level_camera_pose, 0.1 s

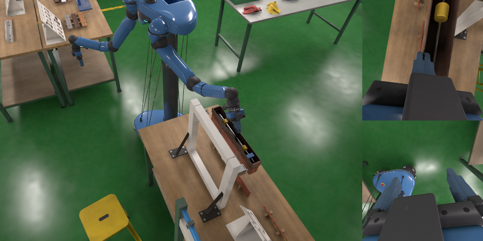R -842 1538 1922, 0 100 0, -50 0 87, 94. L 367 1245 961, 26 81 -52, -91 2 -41, 2. Base. Camera 2521, 2 77 64, 100 -3 0
R289884731500600500450500587094 L592811490526581448409502459002 B500500500

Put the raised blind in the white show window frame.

R289885731500600500450500587094 L589814489524582447409500459000
